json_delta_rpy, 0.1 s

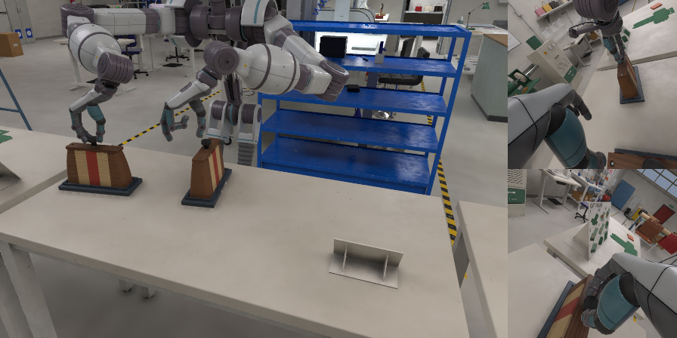R 767 -146 187, 1 2 -100, 16 -99 -1, 24, tips 22 31 153, 34 75 155, 9 75 154. L 745 196 235, 0 0 -100, -66 76 0, 46, tips 21 -13 152, 22 -103 153, 9 -54 92. Base. Camera 1639 749 627, -84 -31 -44, -35 94 1

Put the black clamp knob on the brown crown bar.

{"right": {"position": {"x": -0.4, "y": 0.0, "z": -0.1}, "rotation": {"roll": -0.1, "pitch": 0.1, "yaw": -3.9}, "grip": 0.08}}
